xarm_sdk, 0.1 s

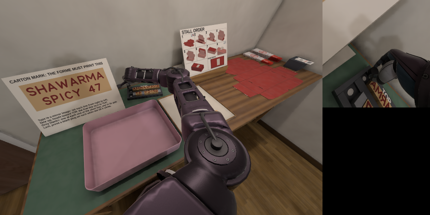R 666 -369 63, 17 -14 -98, 94 -26 20, 11, tips 13 23 104, 13 56 105, 6 38 53, -8 35 47, -18 35 43. Base. Head -49 49. Camera 103 -62 523, 43 -50 -75, -76 -65 0
arm.set_servo_cartesian([666.4, -369.0, 62.8, 168.2, 4.9, 73.7])
arm.set_gripper_position(120)
arm.move_thumb(12.7, 22.7, 104.1)
arm.move_index(13.1, 55.8, 105.2)
arm.move_middle(5.6, 37.6, 52.6)
arm.move_ring(-8.3, 35.4, 47.2)
arm.move_little(-18.4, 35.2, 43.0)
base.move(0.0, 0.0, 0.0)
head.move(-49.3, 48.6)

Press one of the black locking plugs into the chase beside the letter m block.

arm.set_servo_cartesian([666.4, -369.2, 62.4, 168.1, 5.0, 73.7])
arm.set_gripper_position(0)
arm.move_thumb(13.8, 39.7, 98.6)
arm.move_index(14.8, 39.6, 99.6)
arm.move_ring(-8.4, 35.6, 47.0)
arm.move_little(-18.1, 35.2, 43.1)
head.move(-49.1, 48.6)
